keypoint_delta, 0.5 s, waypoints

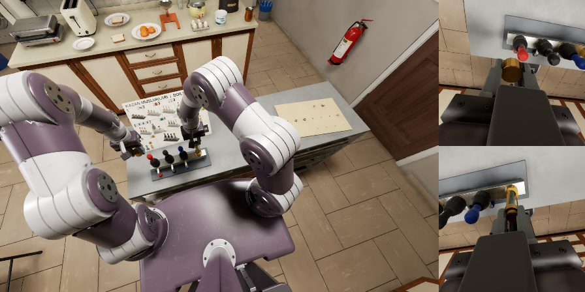R -113 687 382, 0 100 0, 96 0 27, 20. L -358 644 308, 1 100 1, 97 -1 26, 34. Base. Camera 1713, 0 89 46, 100 0 0

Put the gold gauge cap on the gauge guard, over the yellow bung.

R500500501488500497511500503 L500500500495499499504499501 B500500500
